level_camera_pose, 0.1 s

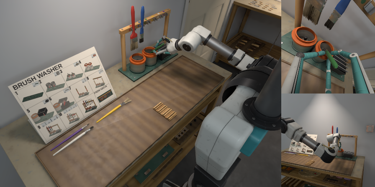R 111 722 1076, -49 58 65, 72 -15 68, 23, tips 0 -19 199, 14 8 198, -15 10 199. Base. Camera 851, 1 72 70, 100 -2 0
R528681519451558565572485568023t500500500i500500500m500500500 B500500500

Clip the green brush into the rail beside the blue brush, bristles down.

R528679518450558565559467574029t500498500i503502500m498500500
